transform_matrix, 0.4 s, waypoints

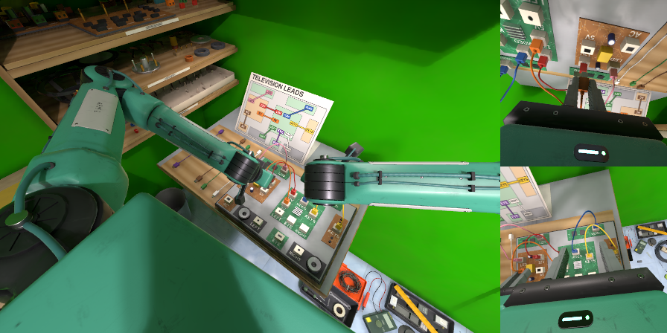R 510 28 247, 64 -6 -77, -10 -99 0, 55. L 513 227 139, 58 -6 -81, 10 99 0, 17. Base. Head 32 50. Camera 121 42 709, 54 34 -77, 53 -85 0
right matrix: 0.762 -0.102 0.639 0.510 -0.081 -0.995 -0.062 0.028 0.642 -0.004 -0.766 0.247; gripper: 0.055
left matrix: -0.806 0.103 0.583 0.513 0.084 0.995 -0.060 0.227 -0.586 0.001 -0.810 0.139; gripper: 0.017
base: 0.000 0.000 0.000
head: 0.560 0.868

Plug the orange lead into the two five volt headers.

right matrix: 0.762 -0.104 0.639 0.510 -0.081 -0.995 -0.066 0.027 0.643 -0.001 -0.766 0.248
left matrix: -0.784 0.103 0.613 0.512 0.080 0.995 -0.064 0.228 -0.616 -0.001 -0.788 0.098; gripper: 0.000
head: 0.560 0.867
